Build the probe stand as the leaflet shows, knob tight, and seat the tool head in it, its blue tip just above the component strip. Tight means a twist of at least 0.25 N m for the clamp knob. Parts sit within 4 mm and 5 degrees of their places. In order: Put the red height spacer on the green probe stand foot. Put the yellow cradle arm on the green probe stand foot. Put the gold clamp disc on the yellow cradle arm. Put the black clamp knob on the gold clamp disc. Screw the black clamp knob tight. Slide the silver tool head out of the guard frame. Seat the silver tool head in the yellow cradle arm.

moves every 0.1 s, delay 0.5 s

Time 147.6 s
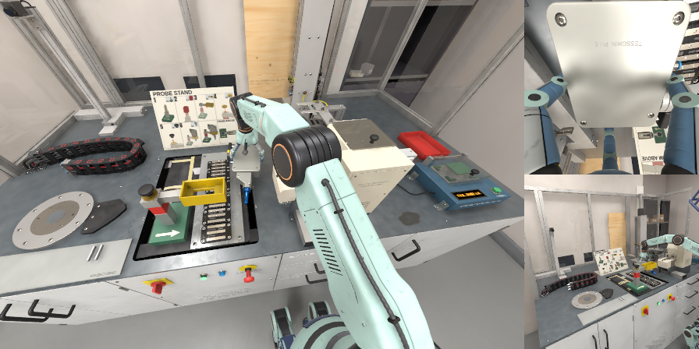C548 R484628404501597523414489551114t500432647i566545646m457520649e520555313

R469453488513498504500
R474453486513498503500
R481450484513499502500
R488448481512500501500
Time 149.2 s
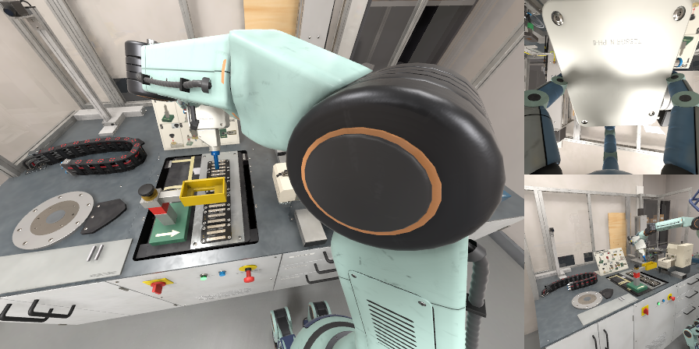C548 R461552384507545589413459527114t500432647i569543646m459520650e523520274

R492489450513492503500
R492493451511491503500m508496501
R493499457509492503500i462472506
R494504464508492503500
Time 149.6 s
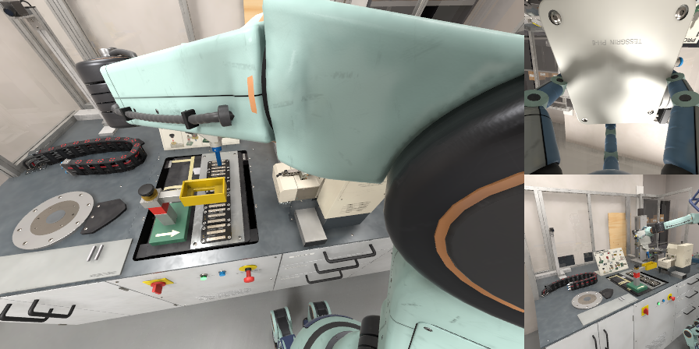C548 R464538367509523597412456518113t500432647i569542646m461521650e532513263

R496508473506493502500
R498510480504495502500
R499510488503498501500
R500508495502499501500
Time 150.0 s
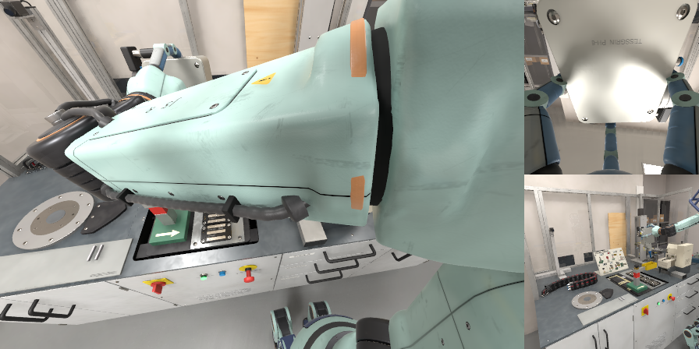C548 R460533345497505600413451499113t500431647i569542646m461520651e541509256

R500504499
hold
hold
hold
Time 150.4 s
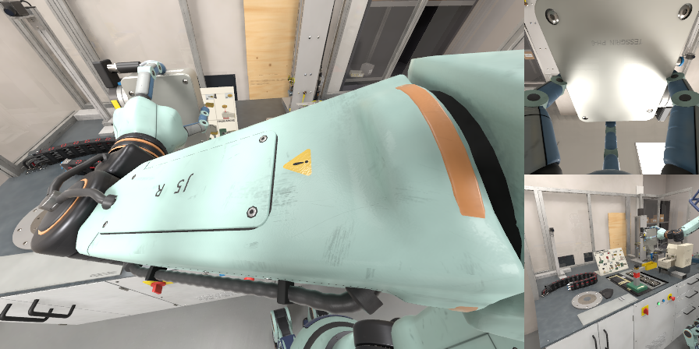C548 R457536333486496599415449486113t500431647i570542646m462520652e545508254

hold
hold
hold
R501498499501500501500
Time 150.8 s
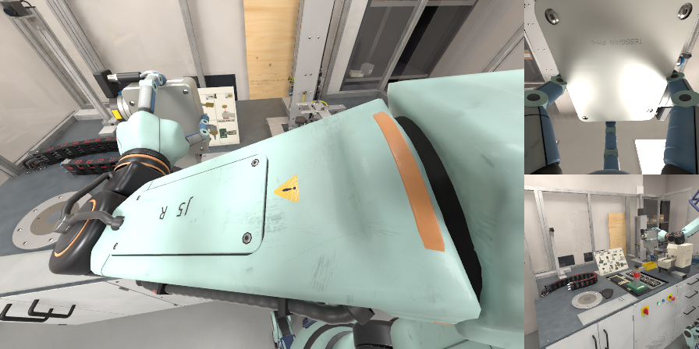C548 R457539331485495599416448485113t500431647i570542646m462520652e544509254

R501498500
R501497501 B499500500
R500497503 B497500500
R500497504 B495500500
R500498505 B493500500
R499498507 B491500500
R499497509 B490500500
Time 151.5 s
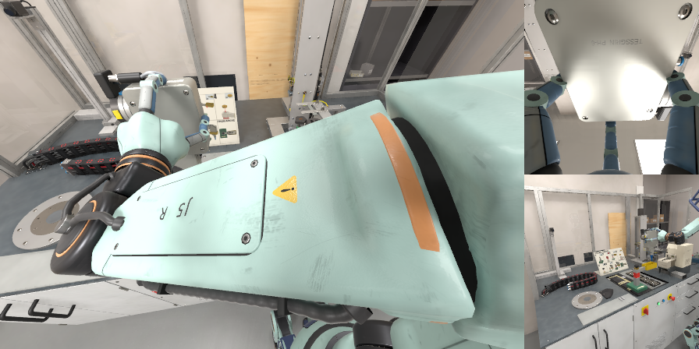C548 R457539331485494599416448485113t500431647i570542646m462520652e544509254

R499497510 B489500500
R499497512 B487500500
R499498513 B486500500
R499497513 B485500500
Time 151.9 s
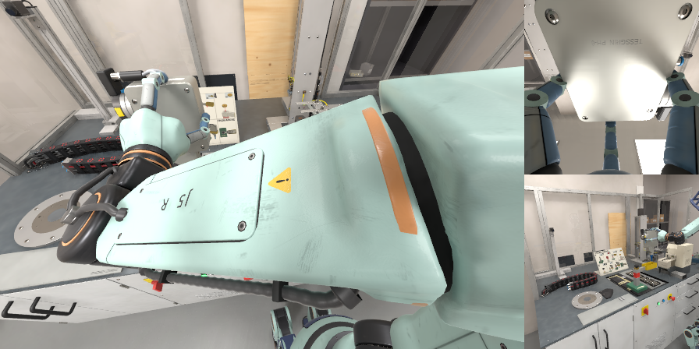C548 R457539334486494599416448485113t500431647i570542646m462520652e543509255

R499497514 B484500500
R499498515 B484500500
R499498514 B484500500
R498497515 B484500500
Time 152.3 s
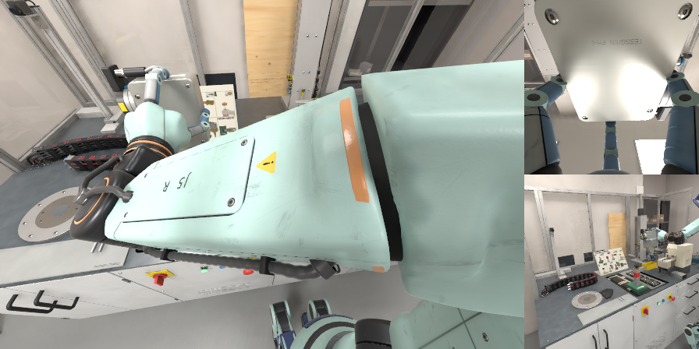C548 R456539339485494599416448485113t500431647i570542646m462520652e542509256

R498497514 B485500500
R499498513 B485500500
R499498513 B486500500
R499498511 B487500500
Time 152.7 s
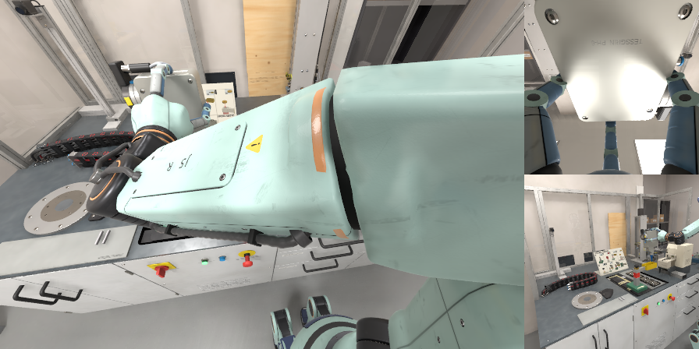C548 R455539346485494599416448485113t500431647i570542646m462520652e539510258

R499497510 B489500500
R500497510 B490500500
R500497508 B491500500
R500497506 B493500500
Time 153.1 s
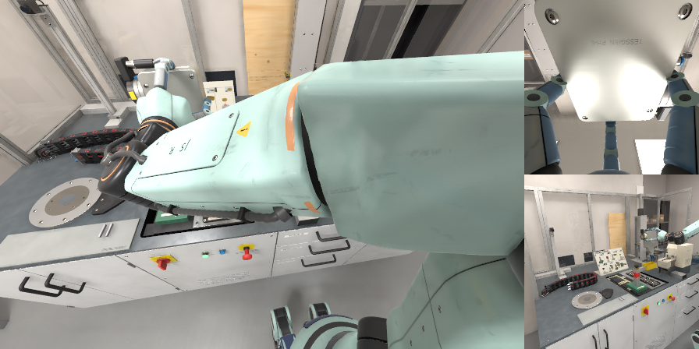C548 R454539352485494599416448485113t500431647i570542646m462520652e537511259

R500497503 B495500500
R500498502
hold
hold
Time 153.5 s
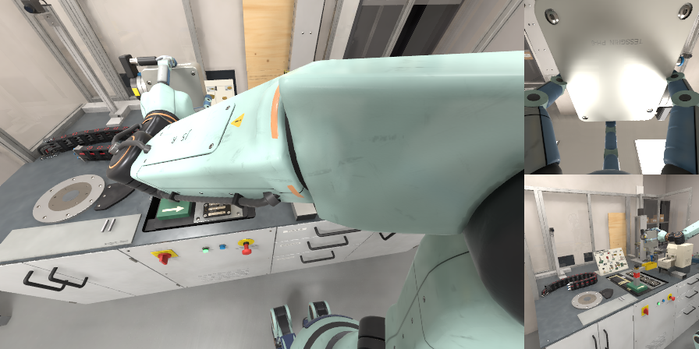C548 R454539357485494599416448485113t500431647i570542646m462520652e535511260

R501500500502500501500
R501503499
R502505499503500501500
R502505499504500502500
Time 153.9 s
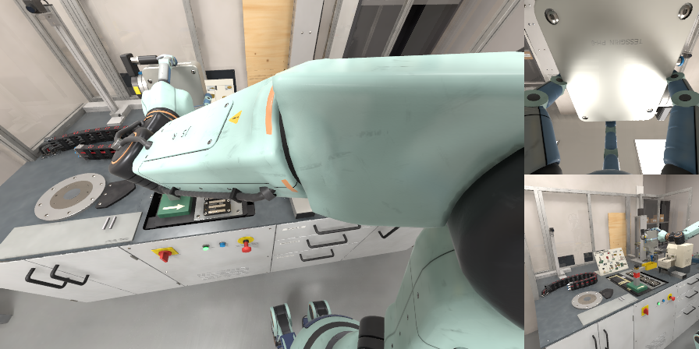C548 R453539358485494599416448484113t500431647i570542646m462520652e534512261

R502507500504501502500
R502509500504501502500
R502512499504500502500
R502515499504500502500
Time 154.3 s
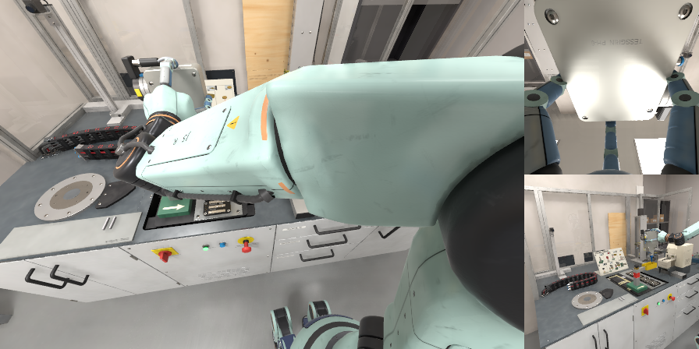C548 R453541358485493599416448484113t500431647i570542646m462520652e534512261

R501518499503501502500
R501520500502501501500
R501523500
R501522500
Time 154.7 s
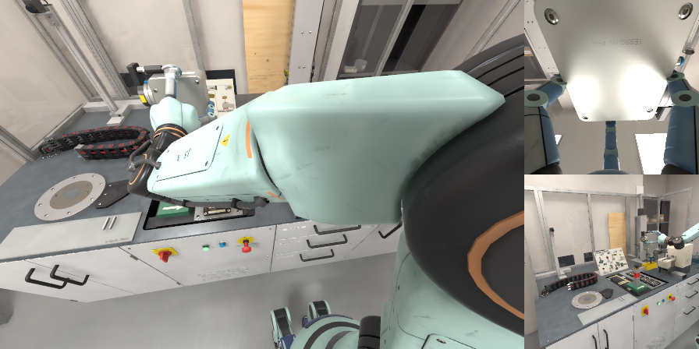C548 R454545358486487598417448482113t500431647i570542646m462520652e531513263

R501520499501500501500
R501516499
R501512500
R501508500
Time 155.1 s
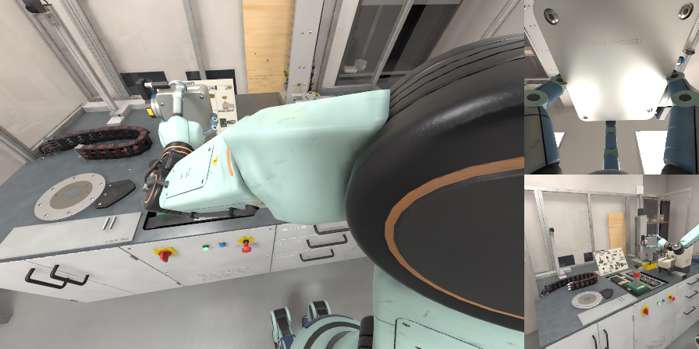C548 R454554358487484598417447481113t500431647i570541646m462520652e527515265

R501503499
hold
hold
hold
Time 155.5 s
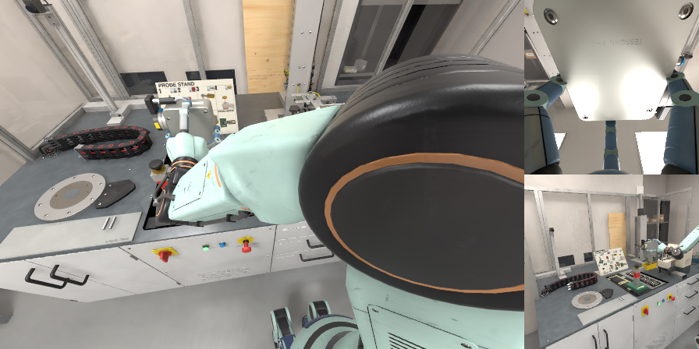C548 R454563358487484598417447480113t500431647i570541646m462520652e522518268

hold
hold
hold
hold
hold
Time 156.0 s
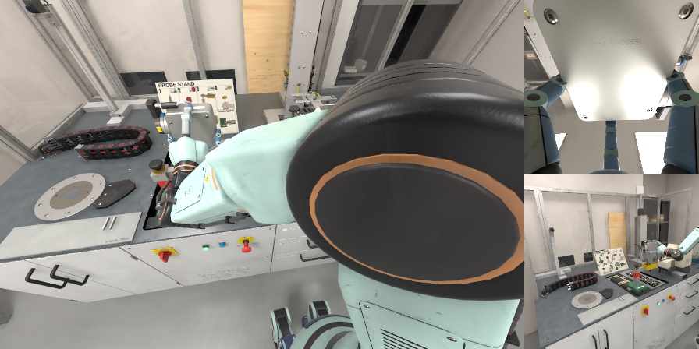C548 R454565358487484598417447481113t500431647i570541646m462520652e521518269

R501497499
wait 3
R501498499
R501500499502500501500
R500502499
R500504500502500500500
R500504500502500500500
R500503500502500501500
R500502499
R501503499
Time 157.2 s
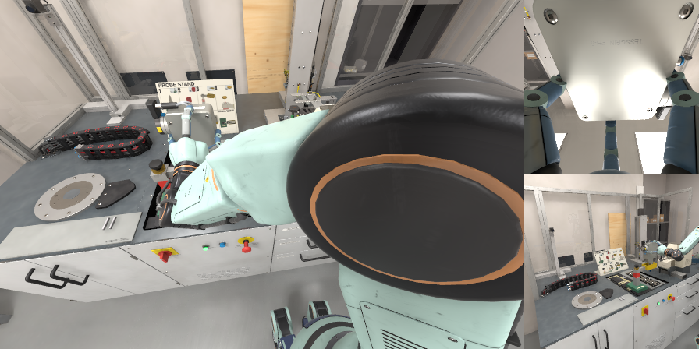C548 R454566358487484598417447480113t500431647i570541646m462520652e520519269

R501503499
R501503500
R500503500
R500504500
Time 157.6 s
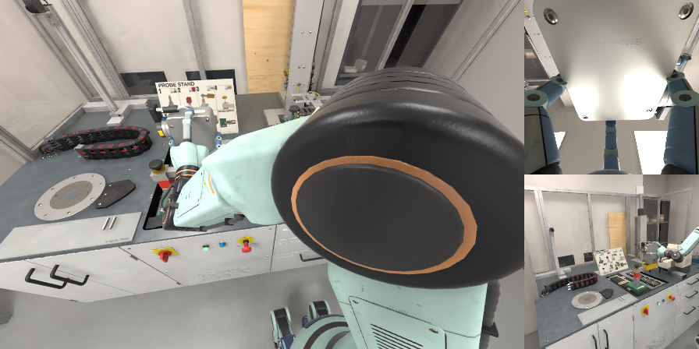C548 R454568358487482598417448479113t500431647i570541646m462520652e519520270

R501503499
R501503499
R501503499
R500503500
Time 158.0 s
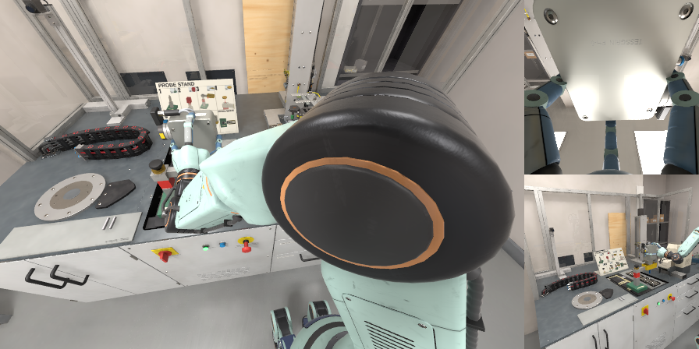C548 R454571358487482597417448479113t500431647i570541646m462520652e517521271

R500503500
R501503500
R501503499
R501503499
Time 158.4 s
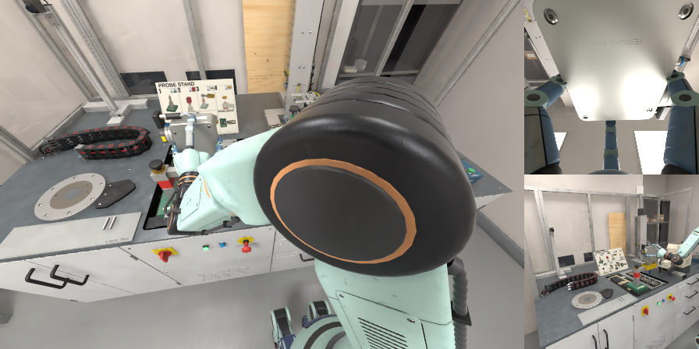C548 R454573358487482597417448479113t500431647i570541646m462520652e516522272

R500503499
R501503500
R501503500
R501503500
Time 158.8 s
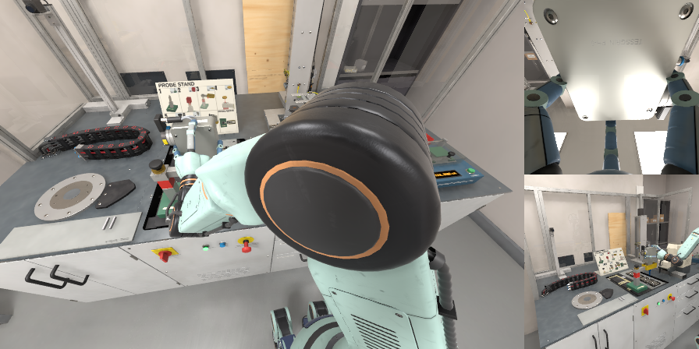C548 R454576358487482597417448479113t500431647i570541646m462520652e514523273

R500502500
R501503500
R501503499
R501504499
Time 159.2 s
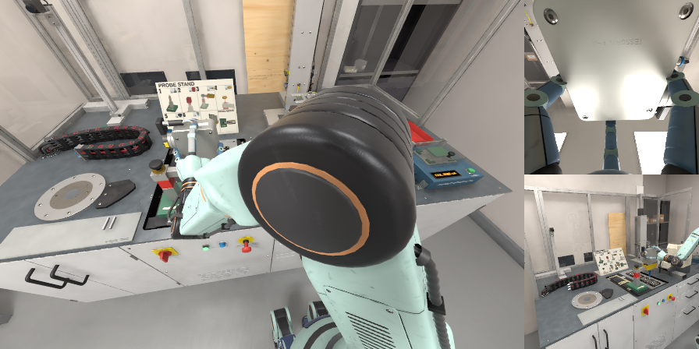C548 R454578358487482597417448479113t500431647i570541646m462520652e513524274

R500503500
R500503500
R501502500
R501503499
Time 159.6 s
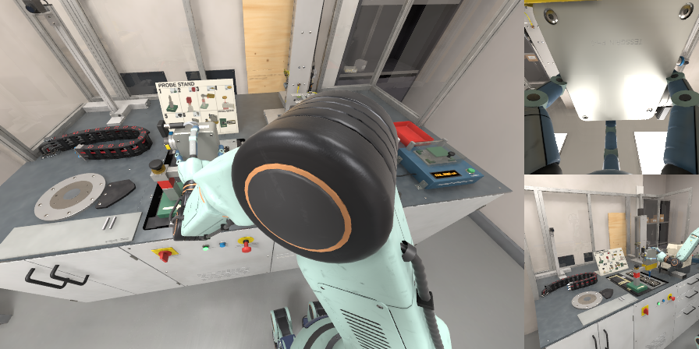C548 R454581358487482597417448479113t500431647i570541646m462520652e512525275

R501503499
R500503500
R500503500
R501503500
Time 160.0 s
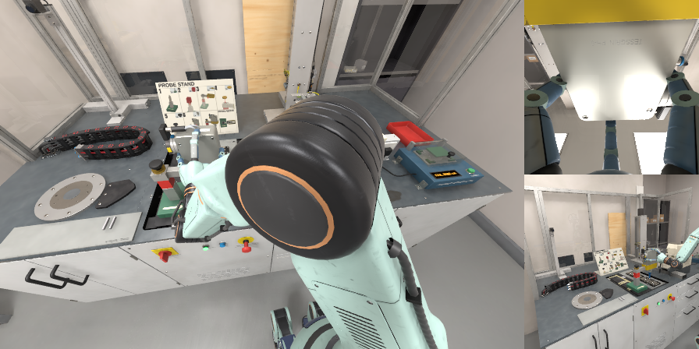C548 R454583358487482597417448479113t500431647i570541646m462520652e510526275

R501503499
R501503499
R500503500
R500504500
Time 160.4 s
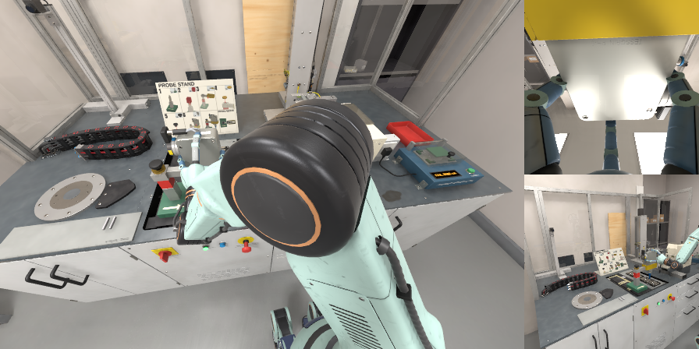C548 R454586358487482597417448479113t500431647i570541646m462520652e509528276

R500498500
hold
hold
hold
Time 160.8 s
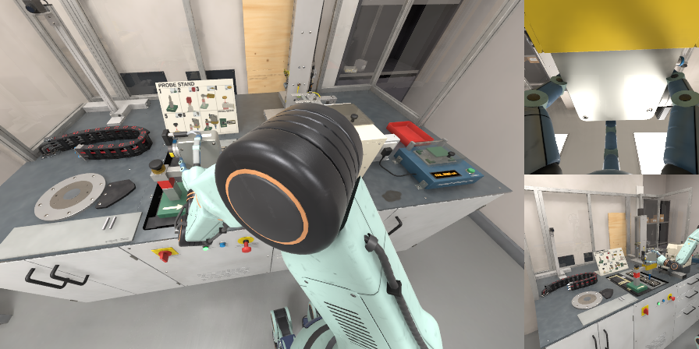C548 R454588358487482597417448479113t500431647i570542646m462520652e508529277

hold
hold
R500500499500500501500t500527500i465476506m507496499
Rt500512502i485489506m503498500
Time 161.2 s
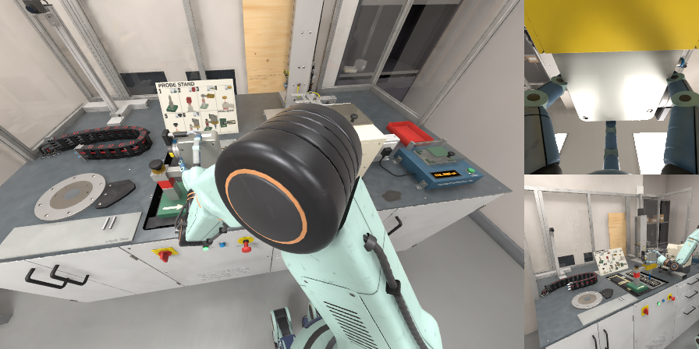C548 R454588358487482597417448479113t500432647i569543646m461521652e508529277

Rt500499500i501500500m499500500
Rt500497500i502501500m498501500
Rt500496500i503501499m496503499
Rt500490500i509504494m489507496
R500501500500500500500t500480494i522510483m475515493
Rt500474487i524511482m461524488
Rt500472482i515507488m456527480
Rt500482487i505503496m467520481
Rt500490492
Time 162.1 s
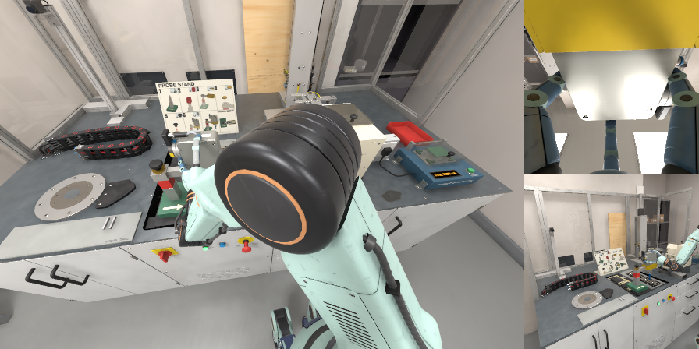C548 R454588358487482597417448479122t500427647i573545645m458523652e507529277

Rt500498497m494504494
hold
hold
hold
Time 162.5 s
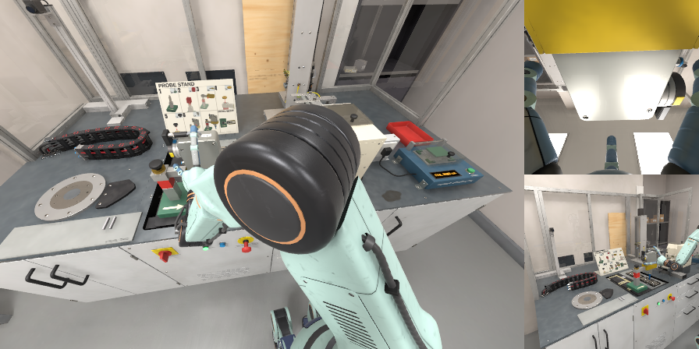C548 R454588358487482597417448479142t500395632i595555629m415549637e507529277

hold
Rm499500500
hold
R500500501
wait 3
R501501492
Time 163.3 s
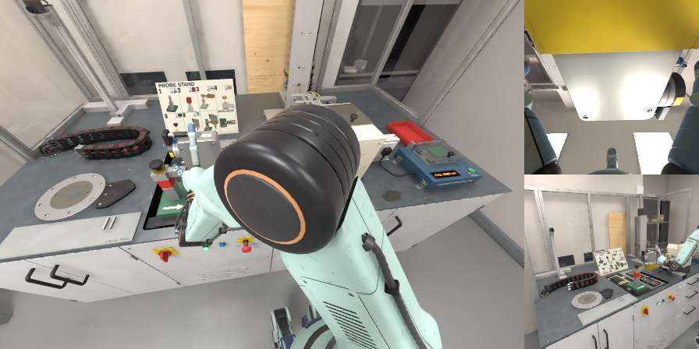C548 R454588358487482597417448479142t500391627i596556628m404556628e507529277

R502502483
R503500474
R504497469
R505491465
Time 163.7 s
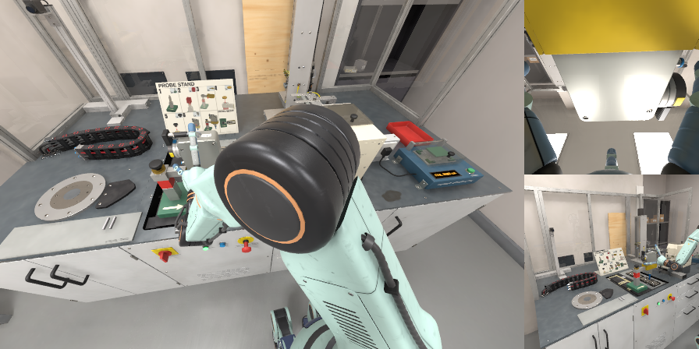C548 R454588358487482597417448479142t500391627i596556628m404555629e507529278

R505486464
R504487469
R503490478
R501495489
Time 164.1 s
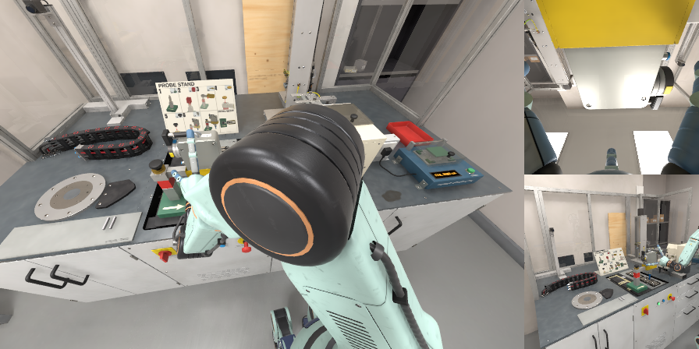C548 R455588350487482597417448479142t500391627i596556628m404555629e507528275

R500498496501500500500
R500499500
hold
hold
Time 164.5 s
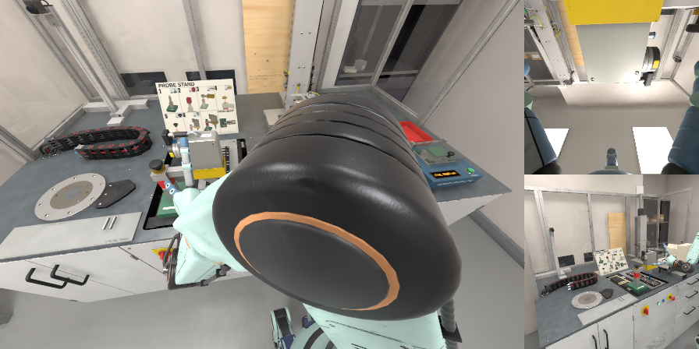C548 R457584336487482597417448479142t500391627i596556628m404555629e510523267

hold
hold
hold
hold
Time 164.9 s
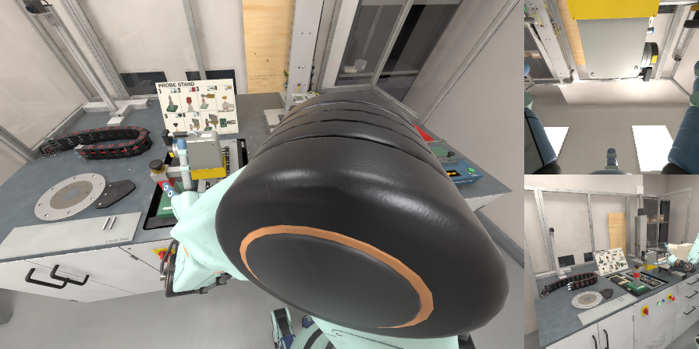C548 R457583334487481597417448479142t500391627i596556628m404555629e511522266

hold
hold
hold
hold
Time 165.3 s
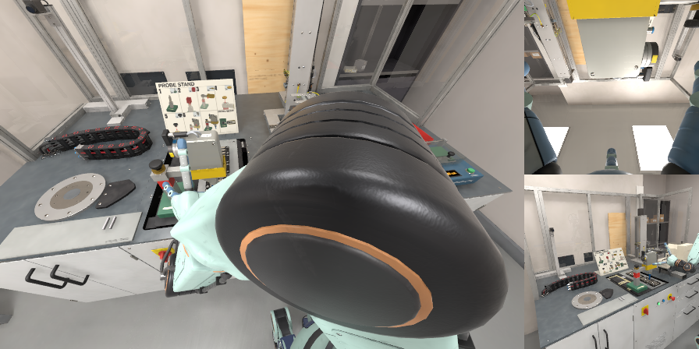C548 R457583334487481597417448479142t500391627i596556628m404555629e511522266

hold
hold
hold
hold
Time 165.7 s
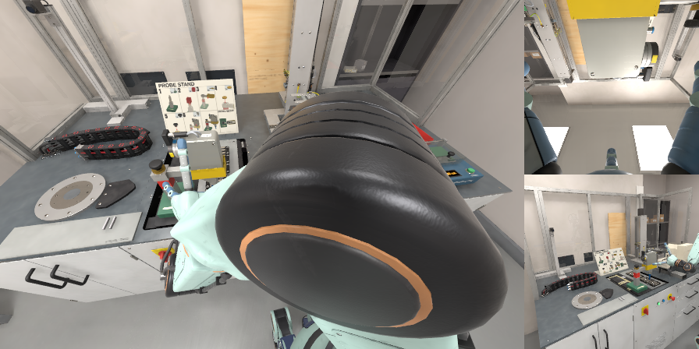C548 R457583334487481597417448479142t500391627i596556628m404555629e511522266

done
